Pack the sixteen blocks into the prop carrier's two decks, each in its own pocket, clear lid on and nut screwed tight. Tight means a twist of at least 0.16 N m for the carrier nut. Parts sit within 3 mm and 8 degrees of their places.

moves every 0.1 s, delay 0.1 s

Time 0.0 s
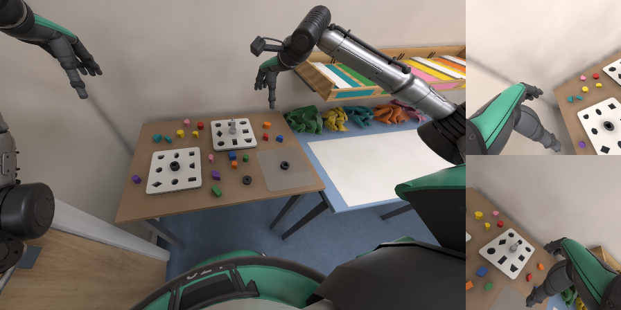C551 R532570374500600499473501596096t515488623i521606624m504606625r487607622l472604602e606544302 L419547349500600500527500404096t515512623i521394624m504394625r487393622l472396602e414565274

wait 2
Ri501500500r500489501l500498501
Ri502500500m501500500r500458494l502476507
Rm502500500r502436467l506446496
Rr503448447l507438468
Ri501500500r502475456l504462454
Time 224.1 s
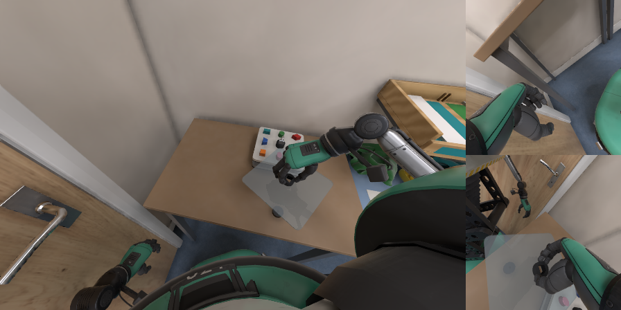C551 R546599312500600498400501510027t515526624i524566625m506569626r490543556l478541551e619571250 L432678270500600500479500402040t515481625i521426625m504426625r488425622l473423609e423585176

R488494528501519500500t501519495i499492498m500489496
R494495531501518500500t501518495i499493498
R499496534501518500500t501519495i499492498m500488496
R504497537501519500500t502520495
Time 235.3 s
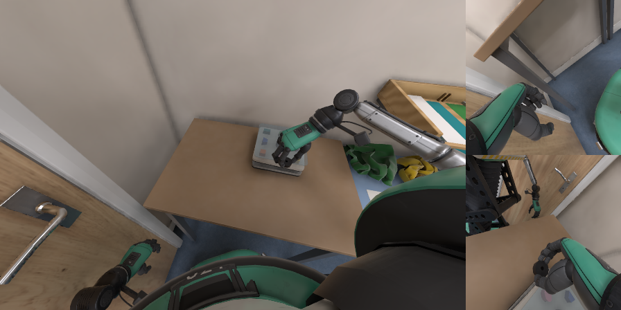C551 R552602332500600498402499479028t515525624i524568625m507570625r490543556l478542551e621558274 L432678270500600500479500402040t515481625i521426625m504426625r488425622l473423609e423585176

R509491556501509500500
R508496553501508500500i499488497
R507501547501507500500t503525492m500486495
R505509531501505500500t502522493i499490497m500487495
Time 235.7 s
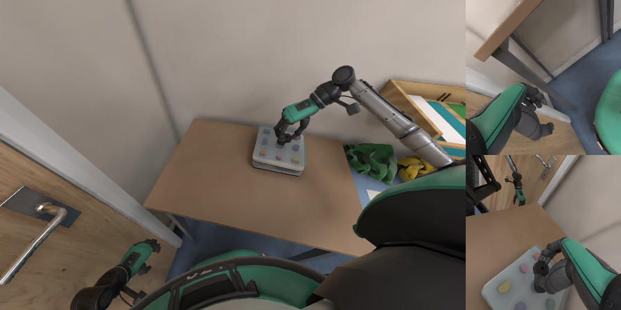C551 R556599356499600498400499491027t515526624i523568625m506570625r490543556l478542551e611563287 L432678270500600500479500402040t515481625i521426625m504426625r488425622l473423609e423585176

R502513516t502519494i498491497m500490496
R501510506501501499500t501516496i498493498m500491497
R500504501t501511497i499496499m500493498
Rt501510498
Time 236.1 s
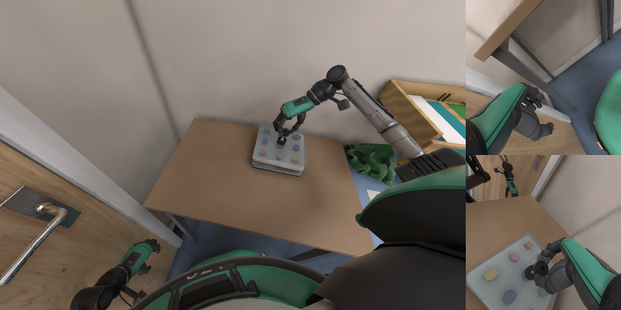C551 R557603365499600498400499496028t515526624i523568625m506570625r490543556l478542551e606566293 L432678270500600500479500402040t515481625i521426625m504426625r488425622l473423609e423585176

R500500500501500500500t501512497
Rt501515496i499494498m500491497
Rt501518495i499493498m500490497
Rt501519495i499492498m500489496
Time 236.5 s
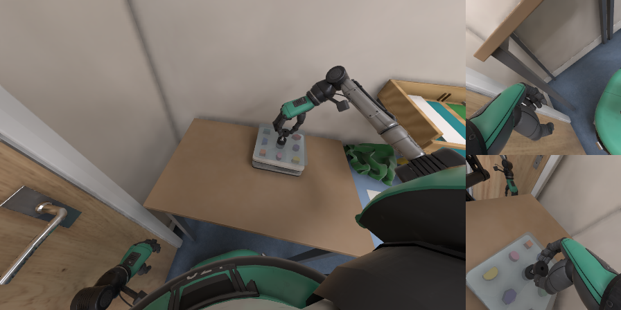C551 R557603365500600499400500496029t515525624i523568625m506570625r490543556l478542551e606566292 L432678270500600500479500402040t515481625i521426625m504426625r488425622l473423609e423585176

Rt502521494i499491498m500488496
Rt502522494
hold
Rt502520494
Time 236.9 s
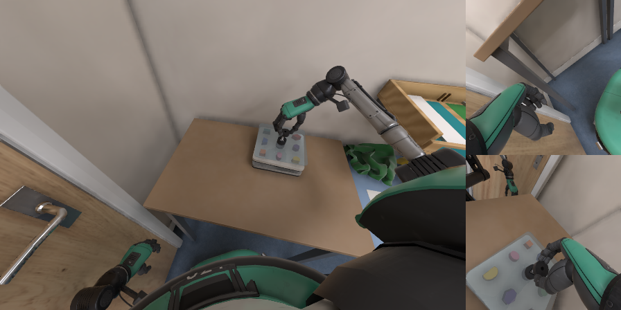C551 R557603365500600499400500496028t515525624i524567625m507570625r490543556l478542551e606566292 L432678270500600500479500402040t515481625i521426625m504426625r488425622l473423609e423585176

R499502499501500500500
R499504499503500501500t501518495i499493498m499490496
R500505499t501517496m499490497
R500505500t501516496
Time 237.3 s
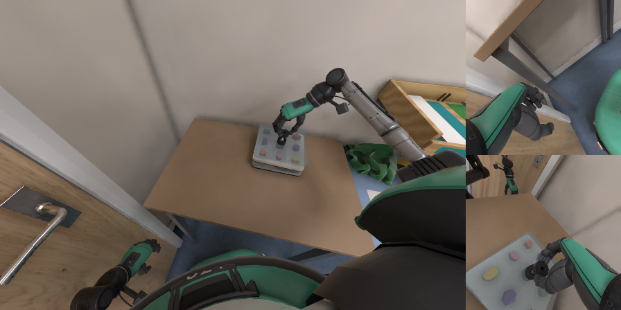C551 R557604365499600501400499496028t515525624i524567625m506570625r490543556l478542551e607566291 L432678270500600500479500402040t515481625i521426625m504426625r488425622l473423609e423585176

R499506500i499494499
R499506500m500491497
R500506500t501516496
R500506500t501515496
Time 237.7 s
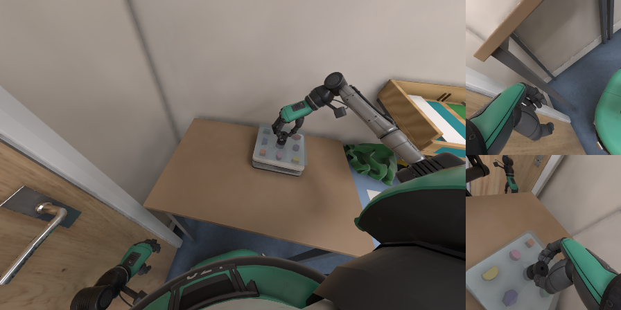C551 R557607365499600501400499496028t515525624i524568625m506570625r490543556l478542551e607567291 L432678270500600500479500402040t515481625i521426625m504426625r488425622l473423609e423585176

R500504500t501514496m500492497
R500502500i499495498
Rt501514497
Rt501516496i499495498
Rt502521494i499492498m500489496
Rt502523493i499491498m500488496
R500500500500501500500t502525493i499489498m500487496
R500500500498508499500
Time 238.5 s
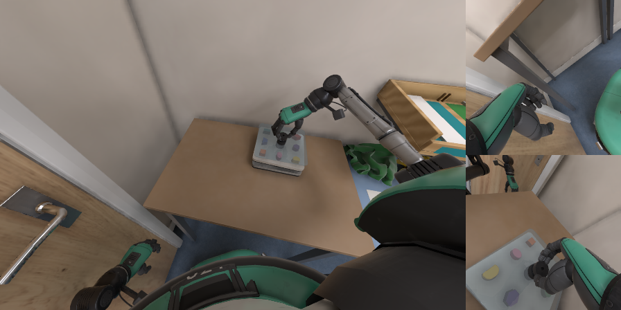C551 R557608365499600501400499496028t515525624i523567624m506569625r490543556l478542551e606568291 L432678270500600500479500402040t515481625i521426625m504426625r488425622l473423609e423585176

R500500500497516499500t502524493i498490498
R500500501498528500500t502522493i498491497
R500500501500538500500t503521494i498492498m500489497
R500500501500544500500t502520495i499492498
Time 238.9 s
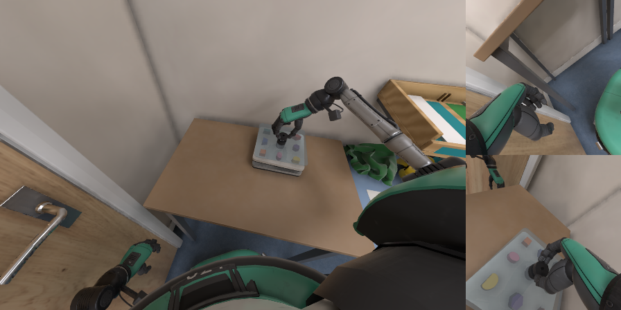C551 R557608365500600498402500520027t515525624i523567625m506569625r490543556l478542551e610567287 L432678270500600500479500402040t515481625i521426625m504426625r488425622l473423609e423585176

R500500501500547500500t502518495i499493498
R499500501500548500500t502516496i499493498m500491497e512493483
R499500501500548499500t501513497i499495499m500492498
R499501501500549499500t501512497m500492497e494516496
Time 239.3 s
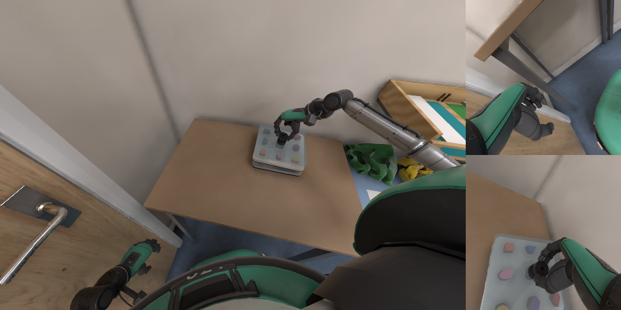C551 R556608365499600498437501578028t515526624i524567625m507570625r490543556l478542551e618562278 L432678270500600500479500402040t515481625i521426625m504426625r488425622l473423609e423585176

R500501501501550499500
R500501501500551499500t502512497
R500501501500552499500t502513497m499491497
R501501501500552499500t502517496i499493498m499489497
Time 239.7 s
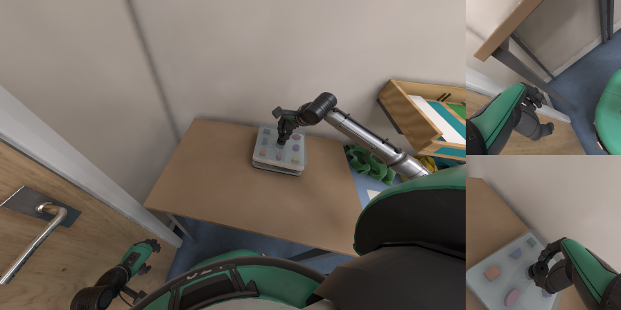C551 R556608366499600499506501600028t515525624i524568625m507570625r490543556l478542551e612571279 L432678270500600500479500402040t515481625i521426625m504426625r488425622l473423609e423585176

R501501501500551499500t502518495i499492497
R501500501499546499500i499492498
R500500500499539499500t501518495e466508523
R500500500499524499500i499494499
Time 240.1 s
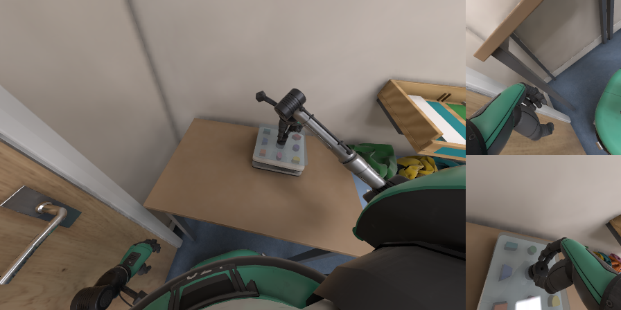C551 R556608367499600500572501570028t516525624i524567625m506569625r490543556l478542551e595583288 L433678270500600500479500402040t515481625i521426625m504426625r488425622l473423609e423585176

R500500500499509499500t500515496m500491497
Rt500512497i499496499m500493497
R501500499500500500500t500511498
Rt500512497
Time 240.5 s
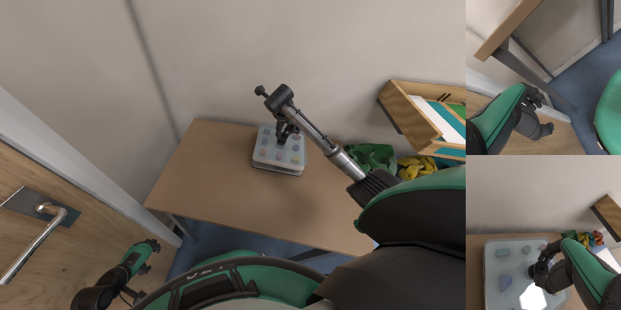C551 R556608367500600499585501552028t516525624i524567625m506569625r490543556l478542551e589583292 L432678270500600500479500402040t515481625i521426625m504426625r488425622l473423609e423585176

Rm500493498
Rt500505499i500498499m500497499
R500500499500498500500t500499500i500501500m500501500
R500500499500495500500i500501500m500501500
R500500499500492500500t500498500i500502500m500502500
R500500499500483500500t499498500i500502500m500502500
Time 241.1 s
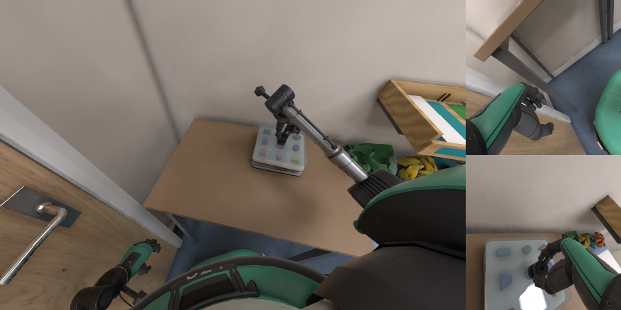C551 R556608366500600499583501555031t516523624i524569625m507571625r490543556l478542551e590583291 L432678270500600500479500402040t515481625i521426625m504426625r488425622l473423609e423585176

R500500500500473500500t499495500i500505500m500505500e527489488
R500500500500463501500t499493500i500507500m500506500r500497503l500499501
R500499499500456501500t500495500m500504500r500498506l501498505
R500499499500452501500r500499505l500498504
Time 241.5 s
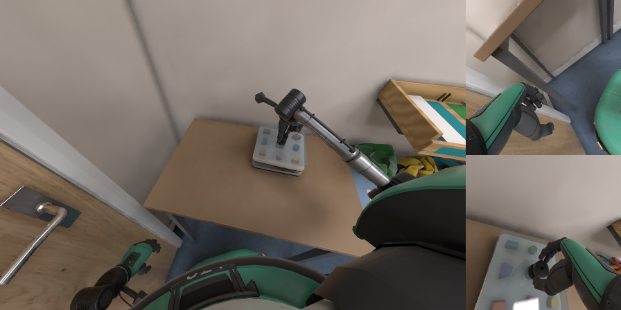C551 R556609366500600499557501582041t515519624i524574625m507576625r490542556l478542551e601579286 L432678270500600500479500402040t515481625i521426625m504426625r488425622l473423609e423585176

R499499499500450501500r500500503l501498506
R499498499500450501500r500501504
R500498499501451501500l501500504
R501498500501452502500l500500502
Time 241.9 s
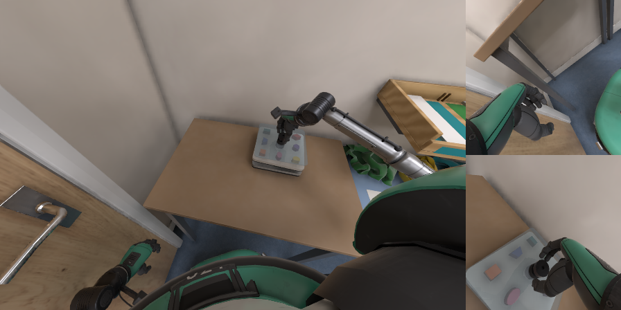C551 R556609366501600498488502599046t515516624i524577625m507577625r490540562l479539557e615566278 L432678270500600500479500402040t515481625i521426625m504426625r488425622l473423609e423585176

R502499501500453502500r500500502
R502498502500453501500
R501499501501451501500r500499501
R500499500500450501500r500499501
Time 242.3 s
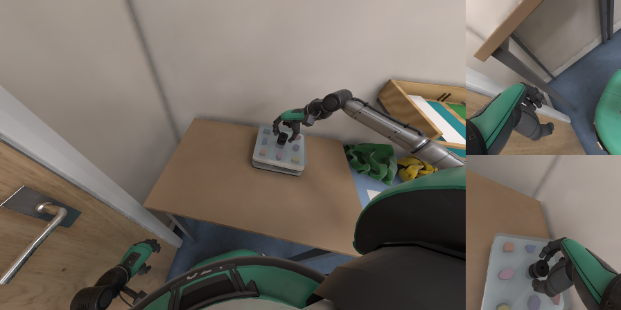C551 R557609365501600498426502567046t515516624i524577625m507577625r490541565l479539559e618560280 L432678270500600500479500402040t515481625i521426625m504426625r488425622l473423609e423585176

R500499500500451501500
R500499501500451501500
R500500501499450501500
R500500500499450500500
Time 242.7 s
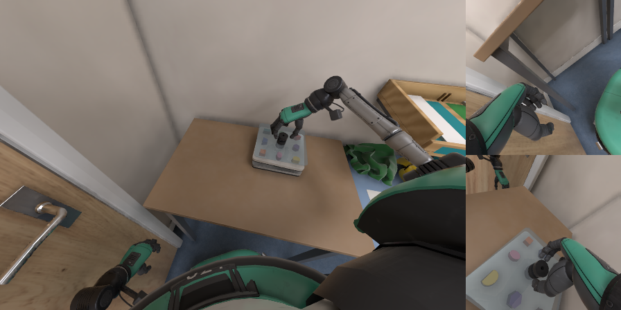C551 R557608365500600499400500499046t515516624i524577625m507577625r490540566l479539559e607566291 L432678270500600500479500402040t515481625i521426625m504426625r488425622l473423609e423585176

R500499500500451499500
R500499501500455499500e469485531
R500498501500461499500e477479525
R500498501500475499500
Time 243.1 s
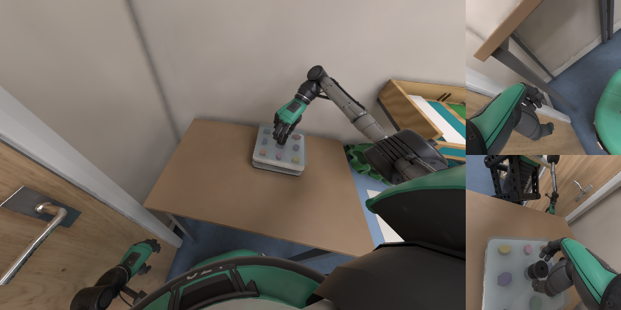C551 R557608365499600499425499433046t515516624i524577625m507577625r490540566l479539559e593563306 L432678270500600500479500402040t515481625i521426625m504426625r488425622l473423609e423585175

R501499500499490499500
hold
hold
R500500500501501500500t500501500m500499500e504497500
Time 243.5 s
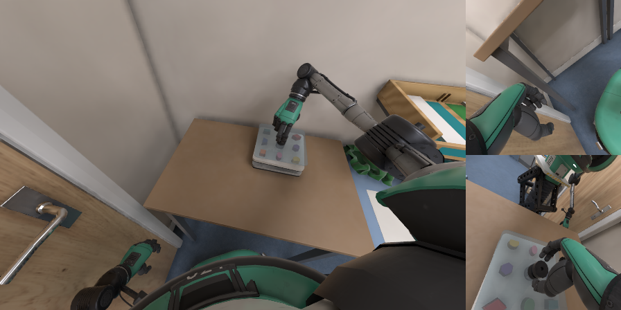C551 R557608366500600498442498418046t515516624i524577625m507577625r490540566l479539559e589560310 L432678270500600500479500402040t515481625i521426625m504426625r488425622l473423609e423585176

R499500500501502500500t500505500i500494500m500494500e506495499
R500499500500504500500i500491500m500490500e505496499
R500499500500505500500t499505500i500496500m500496500e505497499
R500500500500508500500t499504500i500496500m500496500
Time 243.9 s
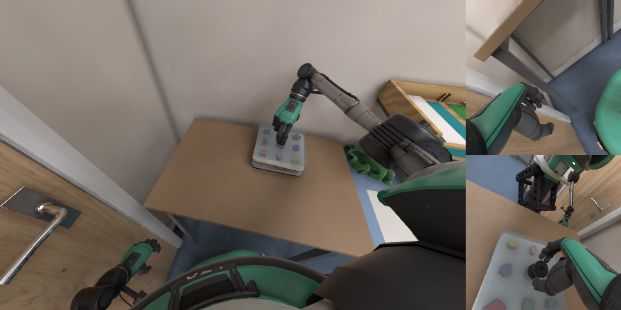C551 R557608366500600499440499420037t516519624i524572625m507572625r490540566l479539559e590558310 L432678270500600500479500402040t515481625i521426625m504426625r488425622l473423609e423585176

R500500500500514500500t500504500m500501500
R501500499500524500500t500501500i500497500
R500500499500533500500t502514497i499495499m499493498r500500499l500500499
R500500499500542500500t504530490i498488497m499485495r500500497l501501498
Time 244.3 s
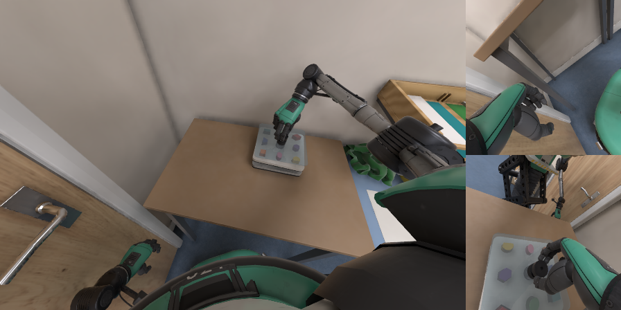C551 R557608366500600499424500435033t514522625i524569625m507571625r490540566l479539559e595559306 L432678270500600500479500402040t515481625i521426625m504426625r488425622l473423609e423585176

R500499499500549501500t505543480i497480493m499478491l501501497
R499499499501552501500t504535486i498484495m500483493r500500497
R499499500501551501500t504536485i497481494m499480492r500500497l500500498
R499498500500550500500t504532488i497483495m499481493r500500497l500500498
